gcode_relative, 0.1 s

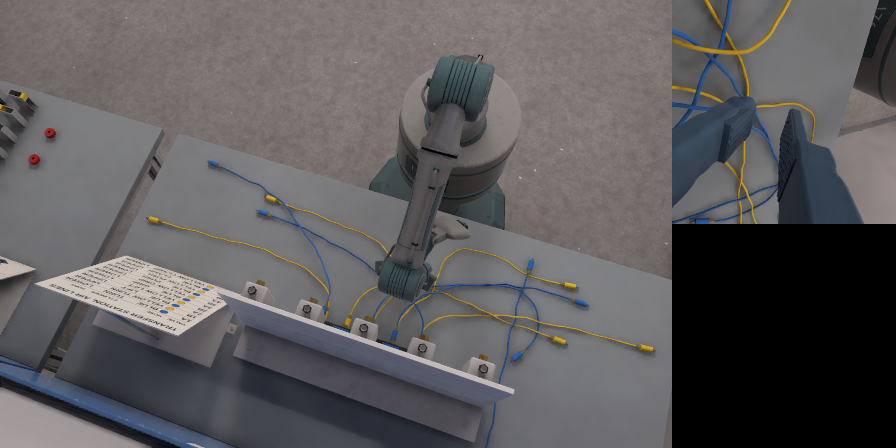R 483 185 116, -45 1 -89, -89 -6 45, 26. Base. Camera 898 319 1437, -27 -26 -93, -60 80 -5

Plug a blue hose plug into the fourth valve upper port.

G91 G1 X-7.1 Y7.7 Z-1.2 A-0.1 B-0.2 C4.4 S25.8
